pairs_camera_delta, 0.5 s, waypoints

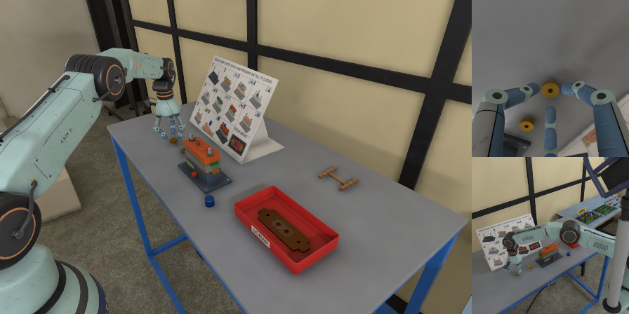R -245 -88 1152, 4 84 54, 82 -33 46, 38, tips 0 -27 146, 23 14 146, -24 14 146. Base. Camera 568, -4 -84 -53

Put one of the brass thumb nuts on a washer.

position x=+1 y=+18 z=+12 rotation rx=+0.1 ry=+0.0 rz=+0.0 grip=+1 thumb thumb_x=+0 thumb_y=+0 thumb_z=+0 index index_x=+0 index_y=+0 index_z=+0 middle middle_x=+0 middle_y=+0 middle_z=+0 | base forward=+0 left=+0 turn_left=+0.0
